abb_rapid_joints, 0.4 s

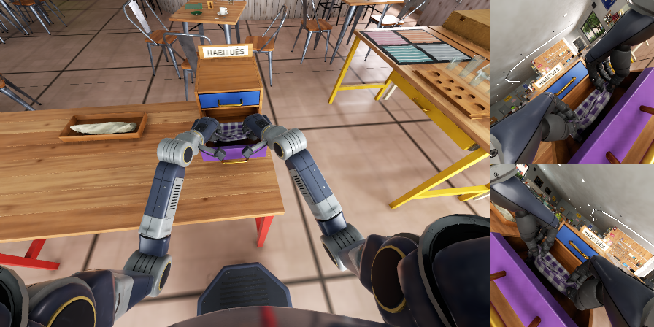R joints 26 25 -46 100 15 -53 5, 585 -65 170, 42 17 -89, 83 33 45, 0, tips 16 44 122, 21 57 126, 4 55 124, -12 50 122, -27 53 110. L joints 6 21 -22 99 12 -54 -3, 587 51 169, 42 -17 -89, -83 34 -45, 0, tips 16 -46 124, 21 -58 127, 3 -55 126, -12 -45 120, -27 -50 109. Torso joints 589. Base. Head -6 54. Camera 106 -7 660, 58 -6 -81, -10 -100 0
T_ROB_R: MoveAbsJ [25.6,25.3,-45.6,100.0,14.7,-53.0,5.1], vmax, fine, tool0;
T_ROB_R: g_MoveTo 0.0;
T_ROB_R: Set_thumb [16.0,44.2,122.2];
T_ROB_R: Set_index [21.5,57.4,126.0];
T_ROB_R: Set_middle [4.1,54.8,124.1];
T_ROB_R: Set_ring [-12.2,50.5,121.8];
T_ROB_R: Set_little [-27.4,53.1,109.5];
T_ROB_L: MoveAbsJ [5.6,21.2,-22.2,98.8,12.0,-54.2,-3.0], vmax, fine, tool0;
T_ROB_L: g_MoveTo 0.0;
T_ROB_L: Set_thumb [15.6,-45.7,124.4];
T_ROB_L: Set_index [20.6,-58.2,127.0];
T_ROB_L: Set_middle [3.4,-55.3,125.8];
T_ROB_L: Set_ring [-11.8,-44.9,119.8];
T_ROB_L: Set_little [-27.4,-50.2,109.1];
Set_torso [589.3];
Set_base [0.0,0.0,0.0];
Set_head [-5.6,54.4];

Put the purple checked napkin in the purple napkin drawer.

T_ROB_R: MoveAbsJ [26.1,24.6,-45.7,100.9,14.7,-53.4,4.7], vmax, fine, tool0;
T_ROB_R: g_MoveTo 17.7;
T_ROB_R: Set_thumb [15.3,29.8,124.3];
T_ROB_R: Set_index [20.8,61.6,125.3];
T_ROB_R: Set_middle [4.0,61.6,125.3];
T_ROB_R: Set_ring [-12.2,60.9,121.7];
T_ROB_R: Set_little [-27.3,63.6,109.5];
T_ROB_L: MoveAbsJ [5.8,20.6,-22.2,99.7,12.0,-54.5,-3.2], vmax, fine, tool0;
T_ROB_L: g_MoveTo 13.4;
T_ROB_L: Set_thumb [14.5,-32.7,124.1];
T_ROB_L: Set_index [20.8,-57.8,124.9];
T_ROB_L: Set_middle [3.8,-58.7,125.3];
T_ROB_L: Set_ring [-12.0,-59.0,120.6];
T_ROB_L: Set_little [-28.0,-60.4,108.7];
